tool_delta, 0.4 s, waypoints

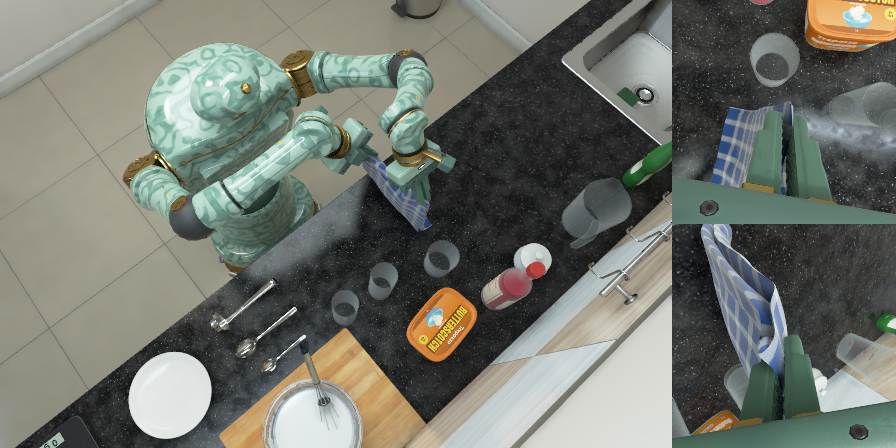R 73 1009 521, 59 78 20, 58 -58 58, 4. L 182 989 408, 30 88 -37, -78 0 -63, 6. Camera 1280, -1 94 33, 100 1 0

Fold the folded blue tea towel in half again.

R507428498501499499497 L478563539503501501502
